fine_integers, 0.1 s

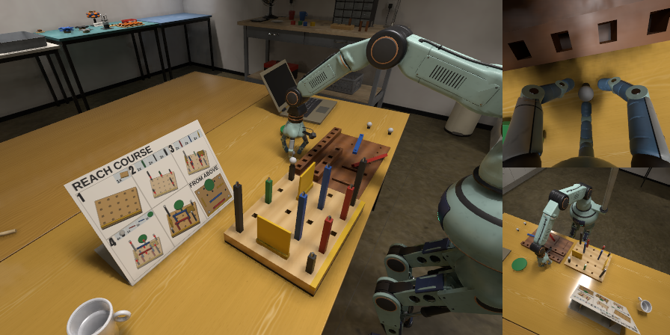R 604 -66 747, 0 0 -100, 67 74 0, 41, tips 0 -29 146, 25 14 146, -25 14 147. Base. Camera 182 848 1373, 47 -67 -58, -82 -57 -1
60414,-6569,74679,11334,29289,-6,4144,0,-2902,14638,2482,1427,14625,-2454,1449,14652,0,0,0

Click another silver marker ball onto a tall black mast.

60452,-6561,74465,11327,29264,6,4172,0,-2838,14603,2458,1447,14592,-2440,1450,14617,0,-24,0
